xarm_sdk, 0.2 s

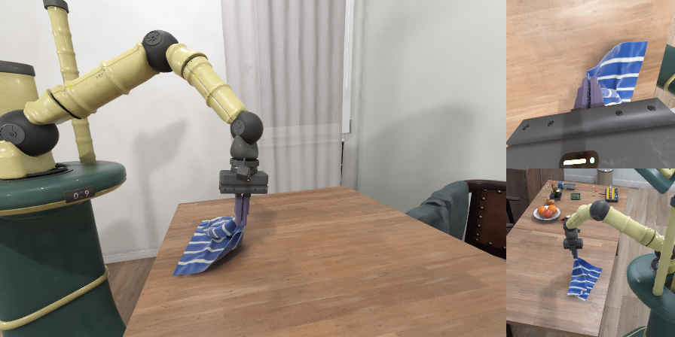R 513 257 102, -8 -11 -99, -66 -74 13, 3. Camera 847 -145 339, -57 80 -21, 82 57 -5
arm.set_servo_cartesian([513.4, 256.7, 101.7, 172.5, -0.8, -41.3])
arm.set_gripper_position(24)

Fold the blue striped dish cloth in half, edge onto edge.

arm.set_servo_cartesian([517.7, 262.5, 97.2, 169.3, -0.9, -36.7])
arm.set_gripper_position(20)
